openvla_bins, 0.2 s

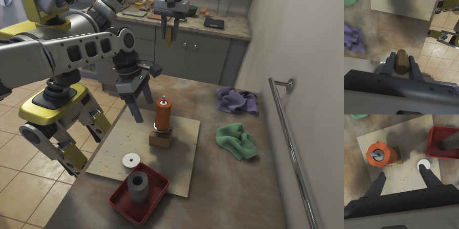R -84 -17 612, 21 78 59, -24 63 -74, 82. L -11 -291 746, -8 75 66, -96 -24 15, 31. Base. Camera 572, 8 -75 -66

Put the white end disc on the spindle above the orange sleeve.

119 144 118 129 151 162 191 128 128 128 128 128 128 51 128 128 128
